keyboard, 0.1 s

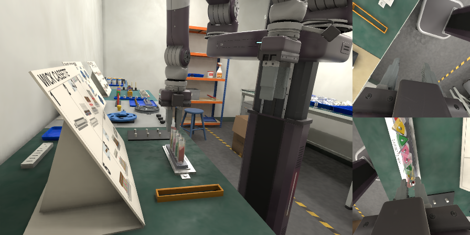R 2 198 658, 0 100 0, -97 0 -24, 19. L 232 52 495, 0 100 0, 76 0 65, 50. Base. Camera 284, 2 24 97, 100 -6 0

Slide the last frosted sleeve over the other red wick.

R> z14
